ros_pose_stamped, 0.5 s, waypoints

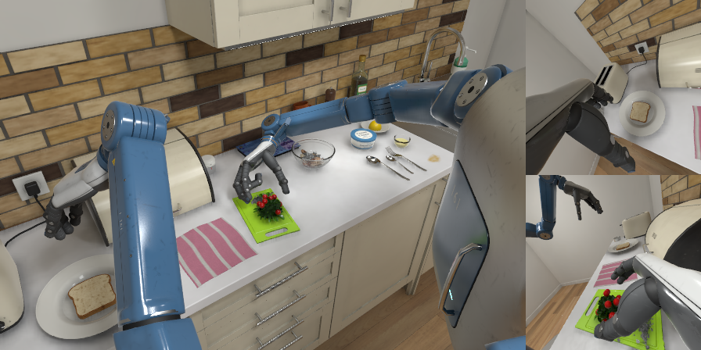R 559 -545 987, -43 71 -55, 82 57 10, 115, tips 21 -3 176, 34 133 178, 9 133 178, -14 58 91, -31 56 84. L 801 -74 1230, 0 0 -100, -100 0 0, 136, tips 21 15 175, 30 -148 177, 6 -149 178, -18 -150 173, -40 -147 146. Camera 370 439 1765, 16 -80 -58, -98 -19 -2
right_pose: {position: {x: 0.5586, y: -0.5452, z: 0.9869}, orientation: {x: -0.386, y: -0.791, z: -0.257, w: 0.398}}
right_gripper: {position: 0.1147}
right_thumb: {thumb_x: 0.0214, thumb_y: -0.0029, thumb_z: 0.1764}
right_index: {index_x: 0.0338, index_y: 0.1332, index_z: 0.1777}
right_middle: {middle_x: 0.0090, middle_y: 0.1329, middle_z: 0.1779}
right_ring: {ring_x: -0.0140, ring_y: 0.0579, ring_z: 0.0914}
right_little: {little_x: -0.0306, little_y: 0.0556, little_z: 0.0841}
left_pose: {position: {x: 0.8009, y: -0.0738, z: 1.2300}, orientation: {x: 0.707, y: -0.707, z: -0.002, w: 0.000}}
left_gripper: {position: 0.1363}
left_thumb: {thumb_x: 0.0213, thumb_y: 0.0154, thumb_z: 0.1753}
left_index: {index_x: 0.0299, index_y: -0.1485, index_z: 0.1770}
left_middle: {middle_x: 0.0057, middle_y: -0.1490, middle_z: 0.1779}
left_ring: {ring_x: -0.0178, ring_y: -0.1500, ring_z: 0.1726}
left_little: {little_x: -0.0399, little_y: -0.1470, little_z: 0.1459}

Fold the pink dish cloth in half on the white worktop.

right_pose: {position: {x: 0.5724, y: -0.5414, z: 1.0440}, orientation: {x: -0.449, y: -0.866, z: -0.126, w: 0.179}}
right_gripper: {position: 0.1125}
right_thumb: {thumb_x: 0.0214, thumb_y: -0.0004, thumb_z: 0.1764}
right_index: {index_x: 0.0338, index_y: 0.1335, index_z: 0.1776}
right_middle: {middle_x: 0.0089, middle_y: 0.1334, middle_z: 0.1779}
right_ring: {ring_x: -0.0140, ring_y: 0.0569, ring_z: 0.0939}
right_little: {little_x: -0.0304, little_y: 0.0556, little_z: 0.0842}
left_pose: {position: {x: 0.8008, y: -0.0736, z: 1.2300}, orientation: {x: 0.707, y: -0.707, z: -0.001, w: 0.000}}
